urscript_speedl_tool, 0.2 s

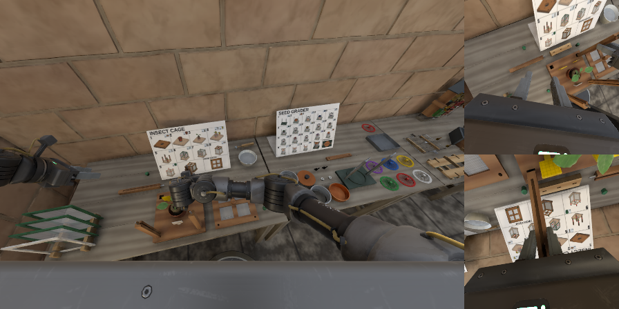R -191 621 358, -14 71 69, -98 0 -20, 21. L -495 469 283, 21 87 45, 91 0 -42, 38. Base. Head 0 52. Camera 830, 0 79 62, 100 0 0

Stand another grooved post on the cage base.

speedl(in_tool([0.003, 0.000, 0.004, 0.00, 0.00, 0.00]), a=5) # right
rq_move(234) # right
speedl(in_tool([0.000, 0.000, 0.000, 0.00, 0.00, 0.00]), a=5) # left
rq_move(166) # left
set_base([0.000, 0.000, 0.00])
set_head([0.00, 0.00])
